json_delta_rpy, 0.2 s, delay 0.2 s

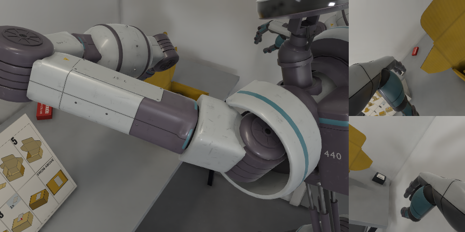R 513 -569 1025, 52 1 -86, 86 2 52, 31, tips 21 32 153, 30 84 155, 6 84 154. L 565 157 1046, -8 29 -96, -96 -29 -1, 119, tips 21 17 150, 30 -132 152, 5 -133 153. Base. Camera -192 718 1810, 52 -56 -65, -71 -71 4

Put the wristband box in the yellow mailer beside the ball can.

{"left": {"position": {"x": 33.9, "y": 9.3, "z": -3.0}, "rotation": {"roll": -1.1, "pitch": 0.1, "yaw": -5.1}}}
